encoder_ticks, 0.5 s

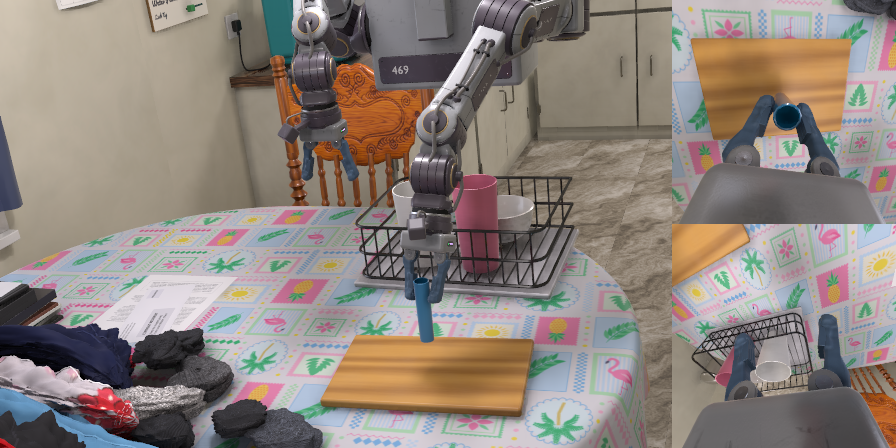R joints 144 -6 18 108 8 -36 14, 384 -119 270, 0 0 -100, 0 -100 0, 72. L joints 102 -7 19 61 18 -16 -10, 556 98 142, 39 -6 -92, -15 -99 0, 22. Torso joints 627. Base. Camera 1642 534 718, -83 -43 -36, -41 90 -14
3686,1982,2255,3274,2135,1639,2203,72,3211,1967,2269,2746,2250,1867,1937,22,627,0,0,2048

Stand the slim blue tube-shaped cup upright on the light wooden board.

3686,1982,2255,3274,2134,1638,2203,72,3098,1950,2242,2641,2232,1880,1928,0,627,0,0,2048
